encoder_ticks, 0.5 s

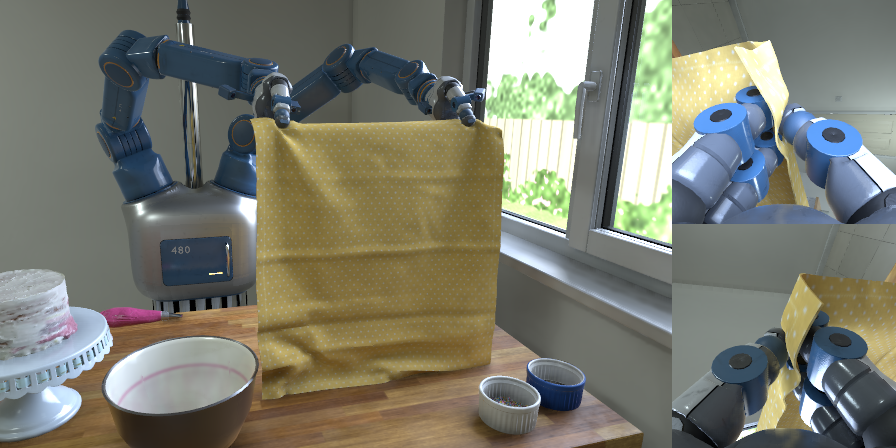R joints -20 60 33 69 -118 56 -97, 683 154 451, 94 4 -34, -33 -18 -93, 0, tips 0 -4 116, 18 9 120, -18 8 120. L joints 52 36 41 72 3 9 121, 686 481 452, 94 2 -35, 34 -18 92, 0, tips 0 6 116, 16 -9 120, -17 -8 120. Torso joints 361. Camera 1453 34 469, -94 26 -23, 26 96 1
1816,2727,2422,2837,702,2687,941,0,0,-4,116,18,9,120,-18,8,120,2635,2460,2510,2871,2081,2149,3425,0,0,6,116,16,-9,120,-17,-8,120,361

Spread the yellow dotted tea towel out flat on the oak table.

1856,2745,2464,3125,830,2794,1160,0,0,0,113,15,5,118,-15,5,119,2763,2381,2430,3170,2090,2149,3452,0,0,0,113,16,-6,118,-16,-5,118,360
